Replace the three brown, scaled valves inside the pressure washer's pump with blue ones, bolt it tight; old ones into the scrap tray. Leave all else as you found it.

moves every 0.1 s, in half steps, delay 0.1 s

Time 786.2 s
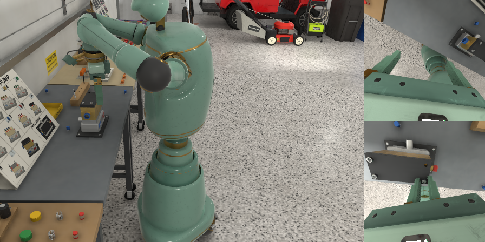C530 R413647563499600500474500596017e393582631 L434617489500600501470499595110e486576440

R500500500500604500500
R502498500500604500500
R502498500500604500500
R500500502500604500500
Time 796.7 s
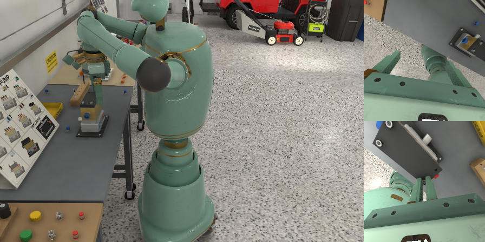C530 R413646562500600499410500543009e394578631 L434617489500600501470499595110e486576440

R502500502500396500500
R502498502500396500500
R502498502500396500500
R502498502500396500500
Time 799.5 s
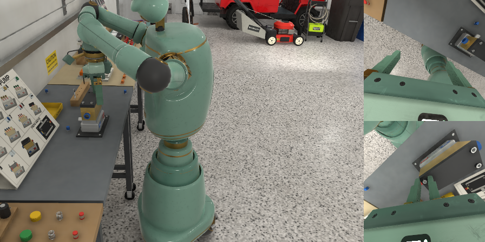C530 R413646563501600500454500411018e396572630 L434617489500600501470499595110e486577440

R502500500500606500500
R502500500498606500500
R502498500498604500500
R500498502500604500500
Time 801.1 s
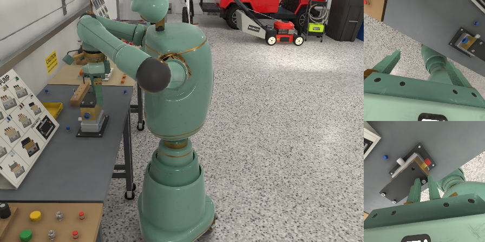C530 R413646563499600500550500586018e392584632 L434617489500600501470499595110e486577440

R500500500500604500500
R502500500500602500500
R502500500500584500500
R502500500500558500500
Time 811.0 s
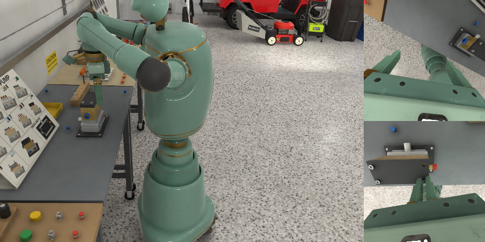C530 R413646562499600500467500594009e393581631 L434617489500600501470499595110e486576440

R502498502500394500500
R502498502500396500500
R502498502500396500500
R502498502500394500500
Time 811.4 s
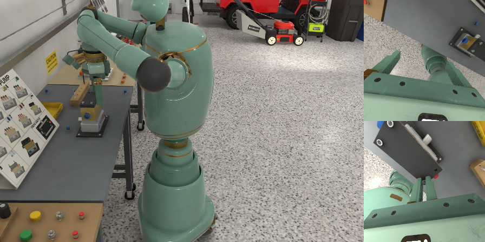C530 R413646562500600499409500542009e394577631 L434617489500600501470499595110e486576440

R502498502500394500500
R502498502500396500500
R500498502500396500500
R500498502500396500500
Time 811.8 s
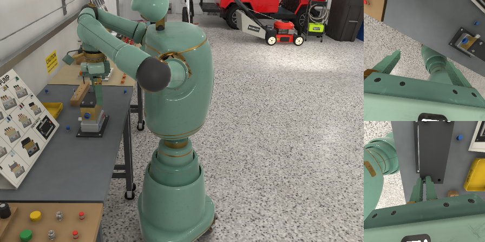C530 R413646562500600499407500463009e395575631 L434617489500600501470499595110e486576440

R500498502500396500500
R500498502500394500500
R500498502500394500500
R500498502500396500500
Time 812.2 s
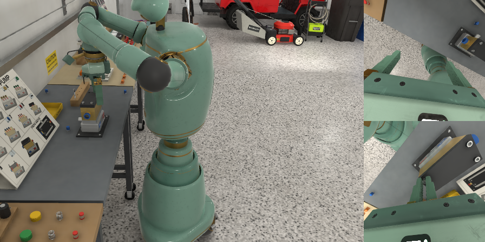C530 R413646562501600499462500407009e396573631 L434617489500600501470499595110e486576440

R500498502500396500500
R500498502500394502500
R500498502500394502500
R502498502502400500500
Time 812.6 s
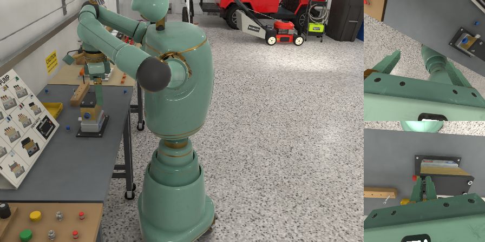C530 R413646562501600500540500408009e397571630 L434617489500600501470499595110e486576440

R502498500502418500500
R502498500500440500500
R502498500500468500500
hold
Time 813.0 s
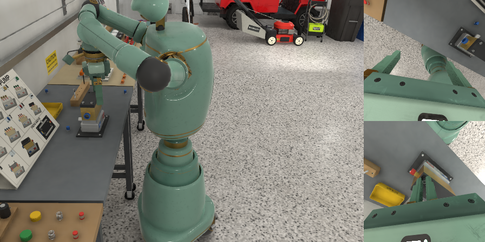C530 R413646562501600501582500443009e397570630 L434617489500600501470499595110e486576440

hold
hold
hold
R502496500
R502494500
hold
R502498500
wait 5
R502498500500500500509
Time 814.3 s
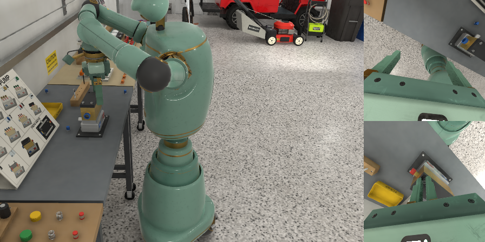C530 R413646562501600501583500444009e397570630 L434617489500600501470499595110e486576440

hold
hold
hold
R500500502498502500500
R500500502500520500500
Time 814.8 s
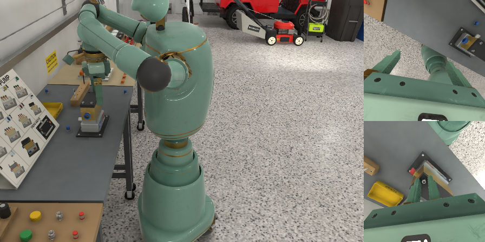C530 R413646562501600501583500444018e397570630 L434617489500600501470499595110e486576440

R502500500500544500500
R502500500500572500500
R500500502500594500500
R500500502500602500500
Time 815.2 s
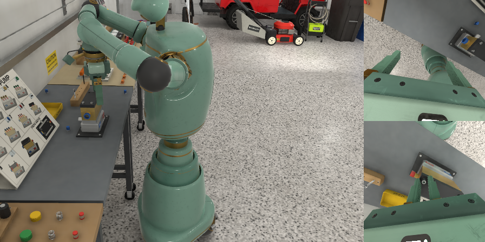C530 R413646562501600501561500421018e397570630 L434617489500600501470499595110e486576440

R500500500500602500500
R500498500500602500500
R500498502500602500500
R500500502500602500500
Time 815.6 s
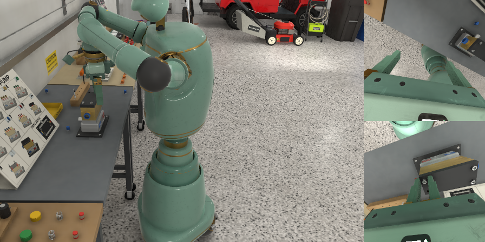C530 R413646562501600500487500401018e396572630 L434617489500600501470499595110e486576440

R500500500500604500500
R500500500500604502500
R502500500500602502500
R502500502500602500500
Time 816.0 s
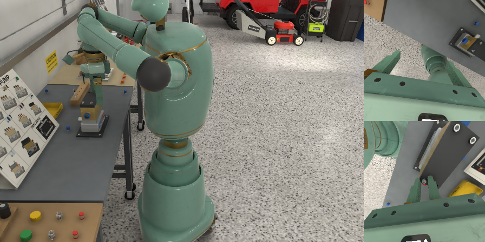C530 R413646562500600500421500439018e395574631 L434617489500600501470499595110e486576440

R500498500498602500500
R500498500498602500500
R502500502500600500500
R502500500500582500500
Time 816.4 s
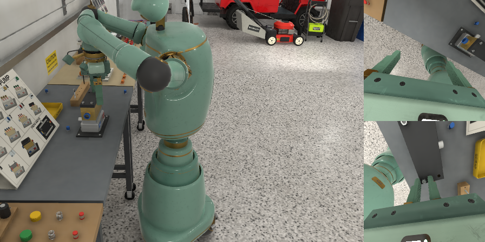C530 R413646562500600499401500512018e394577631 L434617489500600501470499595110e486576440

R500498500500558500500
R500498500500530500500
hold
hold
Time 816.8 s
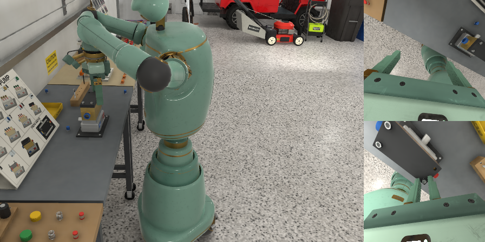C530 R413646562500600499417500555018e394579631 L434617489500600501470499595110e486576440

R502500502500500500489
hold
hold
hold
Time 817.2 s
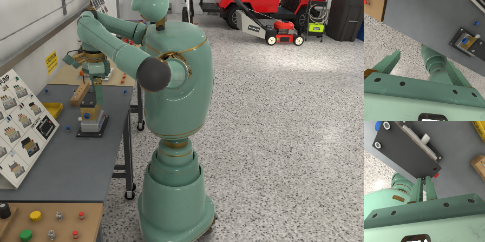C530 R413646562500600499417500556009e394579631 L434617489500600501470499595110e486576440

R500500500500496500500
R500500500500478500500
R500500500500456500500
R500498500500428500500
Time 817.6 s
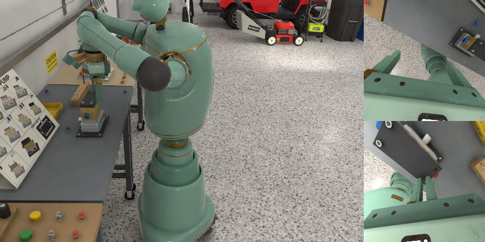C530 R413646562500600499413500550009e394579631 L434617489500600501470499595110e486576440

R502498500500406500500
R502498500500398500500
R502498500500398500500
R502500500500398500500
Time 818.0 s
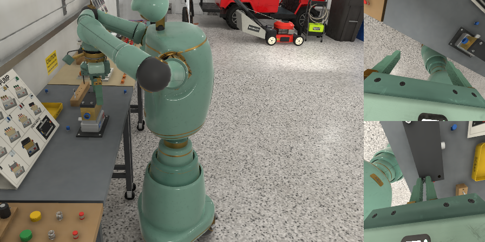C530 R413646562500600499401500487009e395576631 L434617489500600501470499595110e486576440

R502500500500398500500
R502498500500398500500
R502498500500396500500
R502498500500396500500
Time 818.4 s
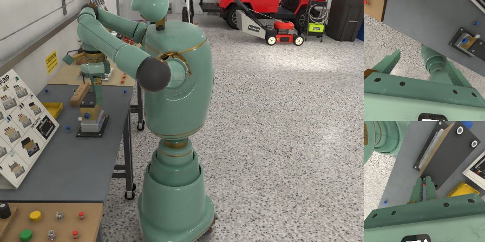C530 R413646562501600500439500421009e395574630 L434617489500600501470499595110e486576440

R502498500500398500500
R502500500500398500500
R502500502500398500500
R502500502500398500500
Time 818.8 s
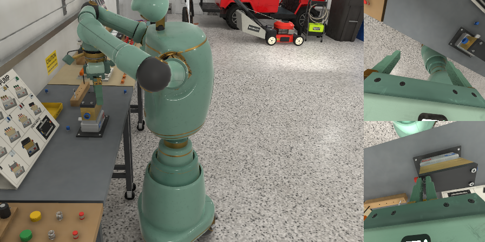C530 R413646562500600500513500401009e396572630 L434617489500600501470499595110e486576440

R502500502500400500500
R502500502502418500500
R502500502502442500500
R502500502500470500500
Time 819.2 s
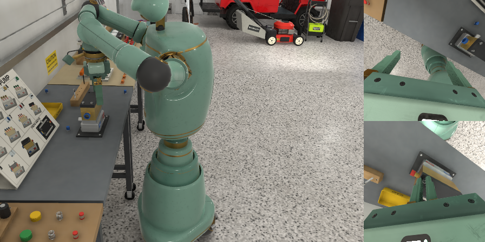C530 R413646562500600500575500434009e397570630 L434617489500600501470499595110e486576440

hold
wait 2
R502498502
hold
R502496502
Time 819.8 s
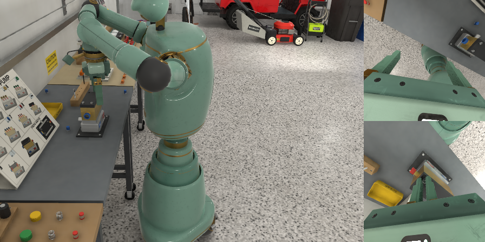C530 R413646562500600500583500445009e397570630 L434617489500600501470499595110e486576440

hold
R502494502
hold
hold
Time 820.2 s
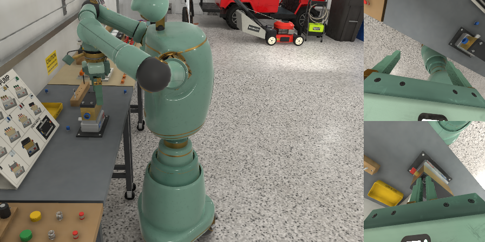C530 R413645562500600501583500445009e397570630 L434617489500600501470499595110e486576440

hold
R500494502500500500495
R500488502500500500495
R500480500
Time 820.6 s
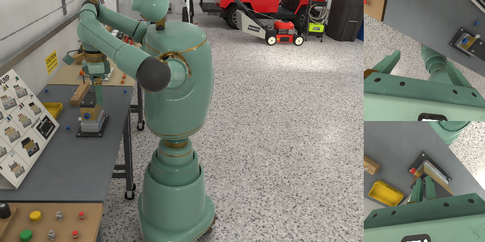C530 R413644563500600500583500445009e397570630 L434617489500600501470499595110e486576440

R500474500
R502466502
R502462502
R502458500
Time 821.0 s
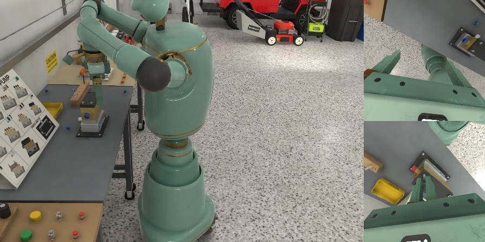C530 R413638563500600500583500444009e399567631 L434617489500600501470499595110e486576440

R502456500
R500456500
R498456498
R500460498
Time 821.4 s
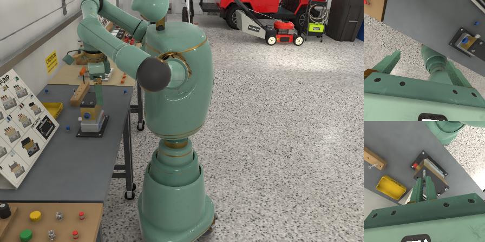C530 R413628562500600500583500444009e401562633 L434617489500600501470499595110e486576440

R500468502
R497480507500504500500
R494494511500512500500
R490500520500522500500
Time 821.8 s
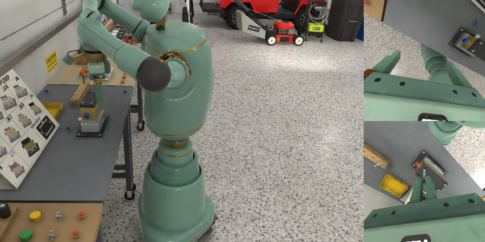C530 R412623563500600500582500442009e403559634 L434617489500600501470499595110e486576440

R483500530500528500500
R482498534502532500500e506496533
R482498534502534500500e508496533
R482496534500536500500e507500535
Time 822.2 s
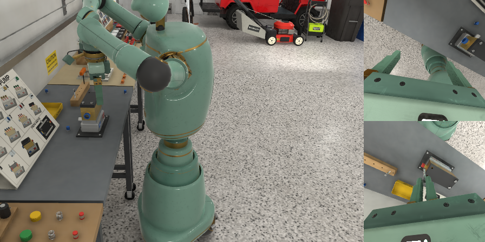C530 R409623570501600501567500426009e404559640 L434617489500600501470499595110e486576440

R482498534500536500500
R480498536500536500500
R481500538502536500500
R480500536502536500500
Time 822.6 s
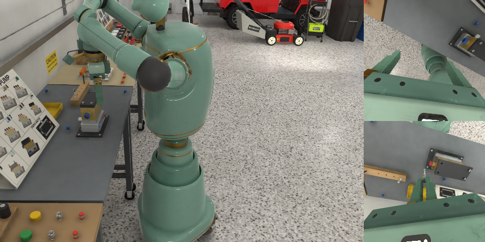C530 R404622577501600500544500410009e405560648 L434617489500600501470499595110e486576440

R480500536500534502500
R480500536500534502500
R482500536500536500500
R482498534502536500500
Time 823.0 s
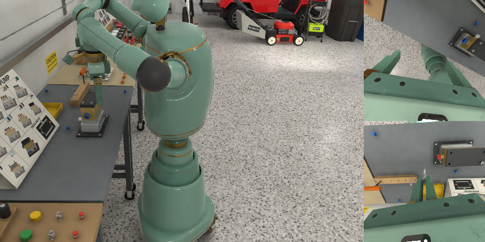C530 R400623585501600500518500402009e407561656 L434617489500600501470499595110e486576440

R480498534502534500500
R480500534500534500500
R480500534500536502500
R480498534500536502500
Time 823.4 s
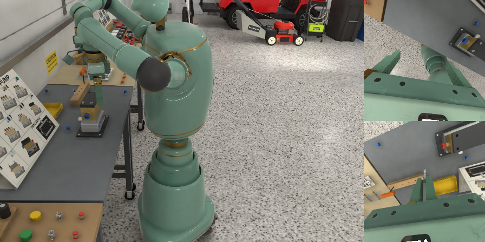C530 R395623593501600500491500400009e409563663 L434617489500600501470499595110e486576440

R480500532500536500500
R480506534502534500500
R479510539502534500500
R477512541500536500500e513510528
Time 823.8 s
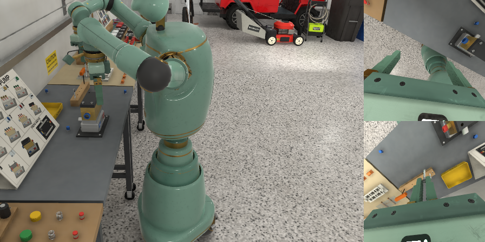C530 R391624600501600501465501406009e411565669 L434617489500600501470499595110e486576440

R477512541500536500500
R479512539500534502500
R479514539500534502500
R481514538500536500500
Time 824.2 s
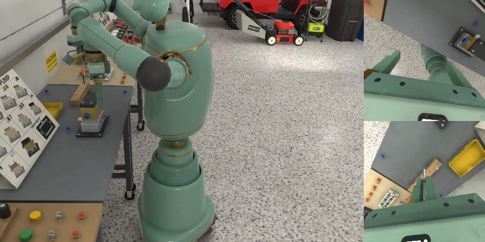C530 R386627609501600500441500419009e414568675 L434617489500600501470499595110e486576440

R481512538502536500500
R481510538502534500500
R481510538500534502500
R479512539500536502500
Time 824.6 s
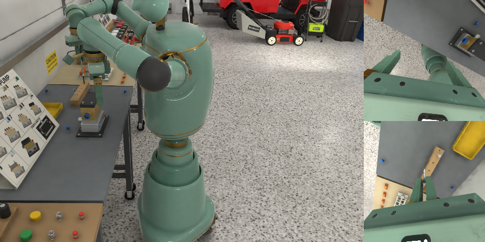C530 R381630618501600500421501438009e416572680 L434617489500600501470499595110e486576440

R477512539500536500500
R477512539500536500500
R479512539502534500500
R479514539502534500500
